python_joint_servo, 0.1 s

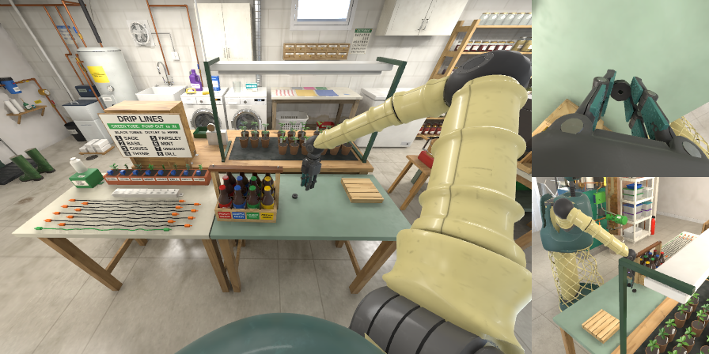R joints 142 52 5 103 -62 -49 -76, 665 -546 905, 0 0 -100, -100 -5 0, 26. Torso joints 655. Base. Camera 127 -40 1515, 70 -34 -62, -44 -90 0
arm.servo_j([2.483, 0.899, 0.082, 1.798, -1.083, -0.852, -1.322])
arm.gripper.move(0.026)
torso.move(0.655)
base.move(0.000, 0.000, 0.000)

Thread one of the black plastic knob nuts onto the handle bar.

arm.servo_j([2.553, 0.920, 0.129, 1.811, -1.081, -0.965, -1.616])
arm.gripper.move(0.000)
